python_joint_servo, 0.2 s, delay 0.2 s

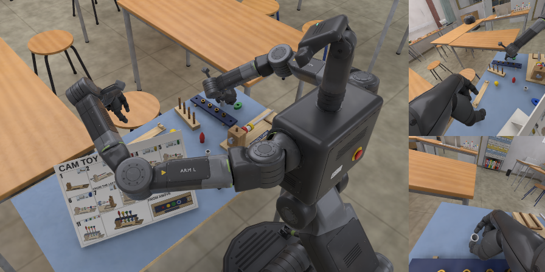R joints 83 8 -119 55 -114 89 -9, 602 -197 774, 39 -11 -92, -28 -96 0, 11, tips 16 28 123, 16 64 124, 7 44 73, -10 40 65, -21 39 58. L joints 84 57 -61 70 110 -83 -20, 537 330 1050, -22 -26 -94, -77 64 0, 23, tips 15 -21 124, 15 -73 125, 6 -43 74, -10 -40 66, -22 -39 60. Torso joints 279. Base. Camera -320 740 1878, 52 -46 -72, -67 -74 0
right.servo_j([1.457, 0.139, -2.070, 0.961, -1.991, 1.545, -0.156])
right.gripper.move(0.011)
right.move_thumb(0.016, 0.028, 0.123)
right.move_index(0.016, 0.064, 0.124)
right.move_middle(0.007, 0.044, 0.073)
right.move_ring(-0.010, 0.040, 0.065)
right.move_little(-0.021, 0.039, 0.058)
left.servo_j([1.470, 0.987, -1.062, 1.216, 1.921, -1.446, -0.348])
left.gripper.move(0.023)
left.move_thumb(0.015, -0.021, 0.124)
left.move_index(0.015, -0.073, 0.125)
left.move_middle(0.006, -0.043, 0.074)
left.move_ring(-0.010, -0.040, 0.066)
left.move_little(-0.022, -0.039, 0.060)
torso.move(0.279)
base.move(0.000, 0.000, 0.000)

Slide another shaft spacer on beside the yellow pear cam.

right.servo_j([1.441, 0.132, -2.071, 0.943, -2.000, 1.535, -0.156])
right.gripper.move(0.022)
right.move_thumb(0.015, 0.020, 0.125)
right.move_index(0.015, 0.073, 0.125)
right.move_middle(0.006, 0.043, 0.074)
right.move_ring(-0.010, 0.041, 0.066)
right.move_little(-0.021, 0.039, 0.060)
left.servo_j([1.469, 0.988, -1.062, 1.217, 1.922, -1.446, -0.349])
left.move_middle(0.006, -0.044, 0.073)
left.move_little(-0.021, -0.039, 0.059)
